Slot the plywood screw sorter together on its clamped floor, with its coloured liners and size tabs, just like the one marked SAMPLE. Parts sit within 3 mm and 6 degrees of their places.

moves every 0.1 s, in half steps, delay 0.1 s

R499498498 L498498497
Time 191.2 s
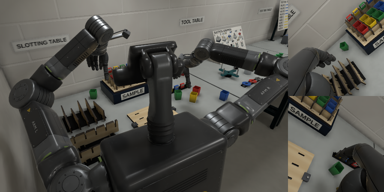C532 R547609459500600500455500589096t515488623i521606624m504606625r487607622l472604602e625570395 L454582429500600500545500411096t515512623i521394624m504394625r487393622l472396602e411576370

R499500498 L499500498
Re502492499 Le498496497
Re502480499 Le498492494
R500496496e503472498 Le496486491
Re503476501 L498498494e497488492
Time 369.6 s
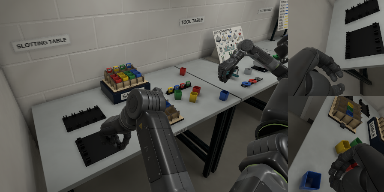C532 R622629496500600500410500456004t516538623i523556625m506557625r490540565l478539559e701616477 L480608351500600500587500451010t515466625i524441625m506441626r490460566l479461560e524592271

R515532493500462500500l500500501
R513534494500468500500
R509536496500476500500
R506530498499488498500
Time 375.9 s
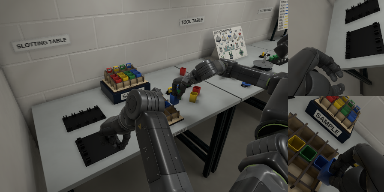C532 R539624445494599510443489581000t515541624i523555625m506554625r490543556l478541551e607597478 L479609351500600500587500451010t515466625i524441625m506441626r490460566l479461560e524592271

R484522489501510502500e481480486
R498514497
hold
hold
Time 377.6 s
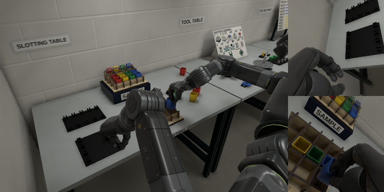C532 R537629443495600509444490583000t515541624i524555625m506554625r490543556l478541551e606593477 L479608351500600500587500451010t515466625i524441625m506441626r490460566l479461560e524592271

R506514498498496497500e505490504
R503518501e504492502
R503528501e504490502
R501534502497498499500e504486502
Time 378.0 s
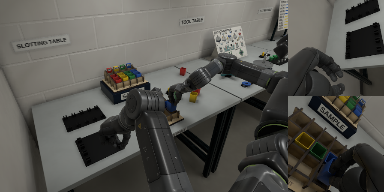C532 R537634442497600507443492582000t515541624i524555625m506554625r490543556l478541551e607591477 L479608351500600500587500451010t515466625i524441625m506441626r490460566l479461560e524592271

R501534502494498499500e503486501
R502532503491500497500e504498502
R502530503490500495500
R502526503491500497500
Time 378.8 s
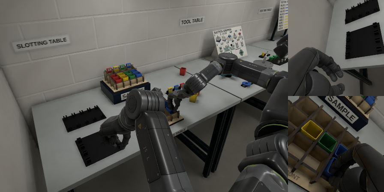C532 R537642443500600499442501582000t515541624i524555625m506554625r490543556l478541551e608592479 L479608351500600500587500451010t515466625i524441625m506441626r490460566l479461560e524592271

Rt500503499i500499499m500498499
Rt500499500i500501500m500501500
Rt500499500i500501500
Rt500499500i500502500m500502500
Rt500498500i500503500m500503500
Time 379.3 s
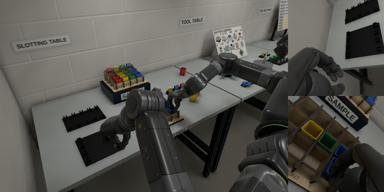C532 R537642443500600499442501582002t515539625i524556625m506555625r490543556l478541551e608592479 L479609351500600500587500451010t515466625i524441625m506441626r490460566l479461560e524592271

Rt500497500i500503500m500504500
Rt500496500m500502500r500499501l500500501
Rm500501500r500499502
hold
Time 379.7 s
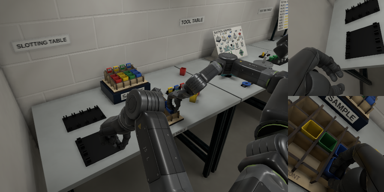C532 R537643443500600499442501582008t514536625i524559625m506559625r490542556l478541551e608592479 L479609351500600500587500451010t515466625i524441625m506441626r490460566l479461560e524592271

R500494500l500499501
R500476500i500499500r500500503l501498503
R504458502r500500503l501499504
R517446515501496502500r500500504l501499504
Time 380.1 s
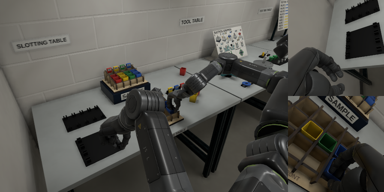C532 R537640443500600499442501582009t515535625i524559625m506559625r490542559l478540554e608591478 L479609351500600500587500451010t515466625i524441625m506441626r490460566l479461560e524592271

R534446530500490500500i500501500r500500503l500499504
R553462552500482500500
R567482566500478500500i500501501r500500502e599492550
R574498574500476500500r500500502l501500501e616504551
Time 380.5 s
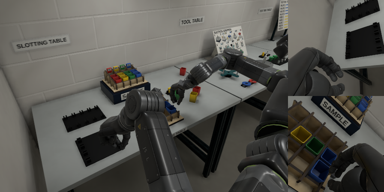C532 R544631450500600500435500576009t515535625i524559625m506559625r490542563l478539558e622588486 L479609351500600500587500451010t515466625i524441625m506441626r490460566l479461560e524592271

R576500577500474500500m500501500l501500501e625508543
R575504575500474500500r500499501e629514533
R575506575500476500500r500499501
R575508575500476500500
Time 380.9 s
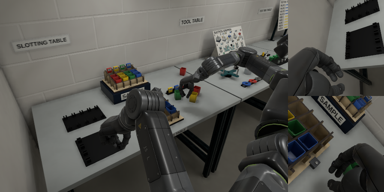C532 R559632465500600500423500564010t515535625i524559626m506559625r490541565l479539559e648590493 L479608351500600500587500451010t515466625i524441625m506441626r490460566l479461560e524592271

R575508575500474500500r500499501
R574510574500476500500
R566516565499478498500
R550520551500484500500
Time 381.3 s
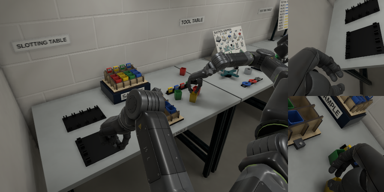C532 R573634480500600500413500550010t515535625i524559626m506560625r490540566l479539559e672594492 L479608351500600500587500451010t515466625i524441625m506441626r490460566l479461560e524592271

R530522531500490500500
R514514515500494500500
hold
hold
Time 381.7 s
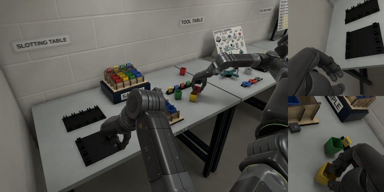C532 R579638486500600500410500543010t515535625i524559626m506560625r490540566l479539559e679595491 L480608351500600500587500451010t515466625i524441625m506441626r490460566l479461560e524592271

hold
hold
R501500502
R500500500
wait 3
R498514501500502500500
R498528501500504500500
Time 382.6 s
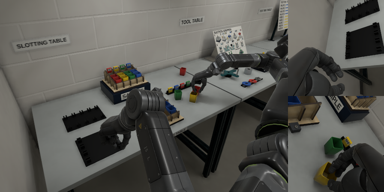C532 R579638486500600500410500543010t515535625i524559626m506560625r490540566l479539559e678595491 L479608351500600500587500451010t515466625i524441625m506441626r490460566l479461560e524592271

R499536503
R501532502e500504500
R503520501
R502506499
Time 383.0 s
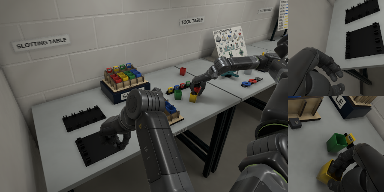C532 R578645486501600500411501545010t515535625i524559626m506560625r490540566l479539559e678597491 L479608351500600500587500451010t515466625i524441625m506441626r490460566l479461560e524592271

hold
hold
hold
Rt500506500i500494500m500495500
hold
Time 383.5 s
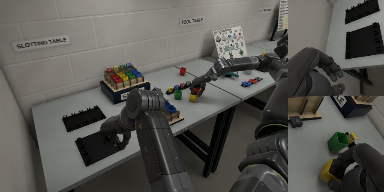C532 R578645486500600500411500545008t515536625i524558626m506559625r490540566l479539559e678597491 L479608351500600500587500451010t515466625i524441625m506441626r490460566l479461560e524592271

Rt500506499i500493499m500495500
Rt500505499i500495499m500495500
R501498502t501504499i499497499m500499499
R501496502t501510497i498496498m500497498r500500499l500501499
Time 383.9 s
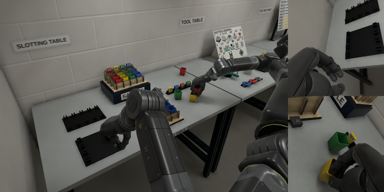C532 R578645486500600500411500545000t515539625i524553626m506555625r490540566l479539559e678597491 L479608351500600500587500451010t515466625i524441625m506441626r490460566l479461560e524592271

R501484502t502515495i498494498m500495497r500500497l500500497
R500462500t502516494i498493497m499494497l501500497
R499442498i498492497m499493496r500500497l501500497
R496432493500502500500r500500497l501501497
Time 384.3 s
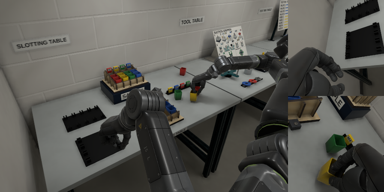C532 R578637486500600500411500545000t514541624i523553626m506555625r490540562l479539556e678595491 L479608351500600500587500451010t515466625i524441625m506441626r490460566l479461560e524592271

R481436481501506502500
R463448465499510503500m500493497r500500497l500500498
R442460447502514503500l500500498e418472513
R430468436502518503500r500501497
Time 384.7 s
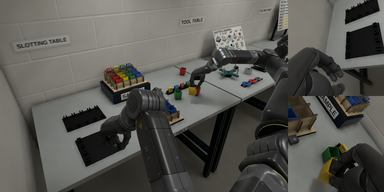C532 R571628480499600500414499551000t514541624i523553626m507555625r491540559l479540553e668591493 L480608351500600500587500451010t515466625i524441625m506441626r490460566l479461560e524592271

R422472427502520503500
R420476423502520503500l500501499
R418478425503520505500r499501499
R420478423503520505500e369470470
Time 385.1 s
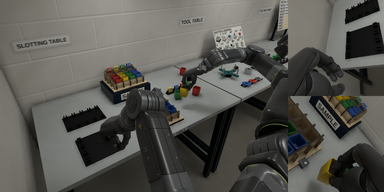C532 R553623463496600503423495564000t514541624i523553626m507555625r490541557l479541552e642586492 L479609351500600500587500451010t515466625i524441625m506441626r490460566l479461560e524591271

R420478423503520505500e370466458
R421478425505520504500r500501499l500501499e375468447
R421478425504520502500e382476438
R421478422502520503500e387476428
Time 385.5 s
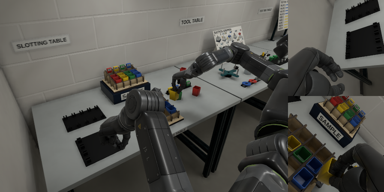C532 R538619449495600506432492572000t514541624i523553626m507555625r490542556l478541551e616580482 L479608351500600500587500451010t515466625i524441625m506441626r490460566l479461560e524592271

R422480424503520505500
R421482425505520504500
R429500431505518504500
R445526445502516503500
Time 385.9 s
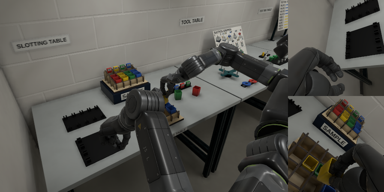C532 R521617434494599509442489581000t514541624i523553626m507555625r490542556l478542551e596577465 L479609351500600500587500451010t515466625i524441625m506441626r490460566l479461560e524592271

R467546467502510503500e459518455
R486550485
R499536498
hold
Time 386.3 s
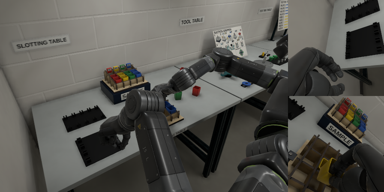C532 R517626430493599510446488584000t514541624i523553626m507555625r490542556l478542551e591581459 L479609351500600500587500451010t515466625i524441625m506441626r490460566l479461560e524591271

hold
R503498501
hold
R503498501
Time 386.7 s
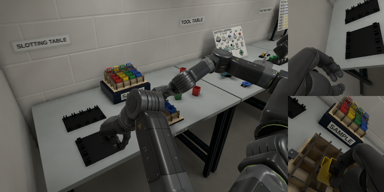C532 R517627430493599510446488583000t514541624i523553626m507555625r490542556l478542551e591581460 L479609351500600500587500451010t515466625i524441625m506441626r490460566l479461560e524592271

hold
hold
R506496501
hold
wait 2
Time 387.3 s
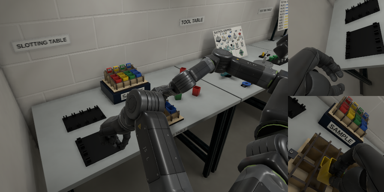C532 R517626430493599510446487583000t514541624i523553626m507555625r490542556l478542551e591581460 L479609351500600500587500451010t515466625i524441625m506441626r490460566l479461560e524592271

R503504498499504498500i499493497m499492496r500501500
R505512497497506499500
R505518497498508501500
R505518497498506501500
R503522501
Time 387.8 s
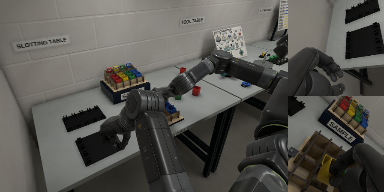C532 R517630429493599509450489586000t515541624i524553625m507555625r490543556l478542551e590583459 L479609351500600500587500451010t515466625i524441625m506441626r490460566l479461560e524592271

R501528502500502500500
R502532503499502498500
R503534501495500496500
R501532502492500495500
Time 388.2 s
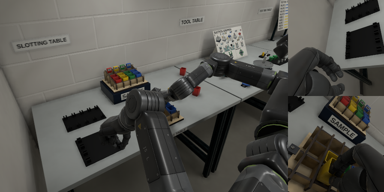C532 R517636429495599509451490586000t515541624i524553625m507555625r490543556l478542551e590588459 L479609351500600500587500451010t515466625i524441625m506441626r490460566l479461560e524592271

R502526503490500495500
R502522503488500493500
R502518503488500493500
hold
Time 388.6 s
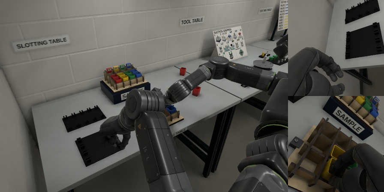C532 R517641430499600501451498587000t515541624i524553625m507555625r490543556l478542551e590591460 L479608351500600500587500451010t515466625i524441625m506441626r490460566l479461560e524592271

R503502501
hold
hold
Rt501507498i499497499m499496498
Rt499500500i500499500m500499500
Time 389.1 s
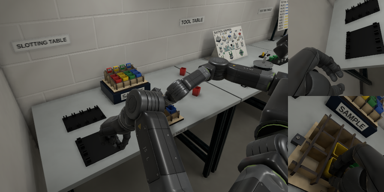C532 R517642430500600500450500587000t515541624i524553625m507555625r490543556l478542551e590592460 L479609351500600500587500451010t515466625i524441625m506441626r490460566l479461560e524592271

Rt500499500i500501500m500501500
Rt500499500i500502500m500502500
Rt500499500i500503500m500503500
Rt500498500i500503500m500503500
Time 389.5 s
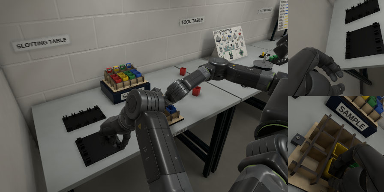C532 R517642430500600500450501587003t514538625i524556626m507557625r490543556l478542551e590592460 L479609351500600500587500451010t515466625i524441625m506441626r490460566l479461560e524592271

Rt500497500i500503500m500503500
Rt500497500m500501500r500498503l500499504
Rt501498500i500502500r500497504l500499503
Rr500498506l501498506
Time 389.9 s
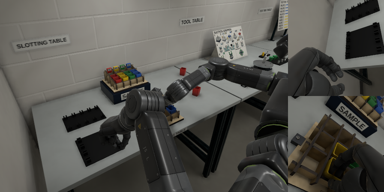C532 R517642430500600499450501587009t515535625i524559626m507559625r490540560l478541554e590592460 L479609351500600500587500451010t515466625i524441625m506441626r490460566l479461560e524592271

R503486501l500499503e498486497
R503462501l500500503
R511446517500502500500r500500502l500500502
R527446545500508500500r500500502
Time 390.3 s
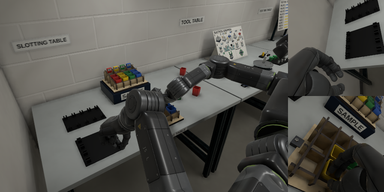C532 R518636431500600500451500587009t515535625i524559626m507559625r490540563l478540558e591588461 L479609351500600500587500451010t515466625i524441625m506441626r490460566l479461560e524592271

R545462573500514500500r500500502
R557478592500516500500r500500502l501500501e554490558
R561492601500518500500t500499500e563492561
R563496605500518500500
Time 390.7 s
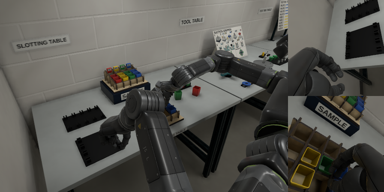C532 R527631448500600500460500592009t515535625i524559626m507559625r490540566l479539559e601585472 L479608351500600500587500451010t515466625i524441625m506441626r490460566l479461560e524591271

R563500605499518498500
R562500603499518498500
R562500603500518500500e572502544
R562500603502518499500e570498538
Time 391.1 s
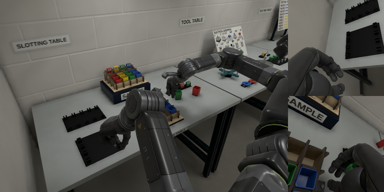C532 R539632469500600499472501596010t515534625i524559626m507559625r490540566l479539559e616587483 L479609351500600500587500451010t515466625i524441625m506441626r490460566l479461560e524592271

R562504603502518499500e569500534
R560510600500518500500
R549518580500514500500
R531530549500510500500
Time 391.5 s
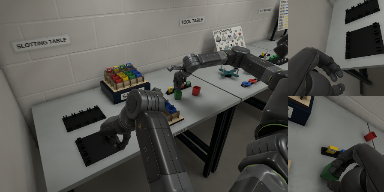C532 R551634488500600499484501599010t515534625i524559626m507559625r490540566l479540559e630588489 L479608351500600500587500451010t515466625i524441625m506441626r490460566l479461560e524592271

R517528522
R506516506
hold
R502498499
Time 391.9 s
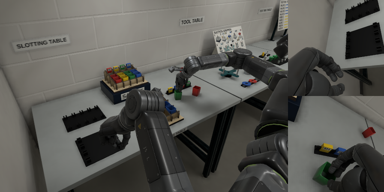C532 R552638491500600499486501599010t515534625i524559626m507559625r490540566l479539559e632590490 L479609351500600500587500451010t515466625i524441625m506441626r490460566l479461560e524592271

hold
R503500501
R503512501503502501500
R500526500503504501500
R500534500
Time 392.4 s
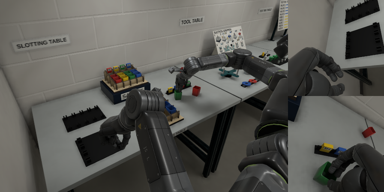C532 R552642491500600500487500599010t515534625i524559626m507559625r490540566l479540559e631592490 L479609351500600500587500451010t515466625i524441625m506441626r490460566l479461560e524592271

R503532501
R504520500
hold
hold
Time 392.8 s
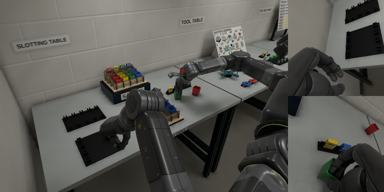C532 R552645491500600500488500599010t515534625i524559626m507559625r490540566l479540559e631594490 L479608351500600500587500451010t515466625i524441625m506441626r490460566l479461560e524592271

hold
Rt500506500i500494500m500495500
hold
Rt500506500i499494500m500495500
Rt500504500i499496500
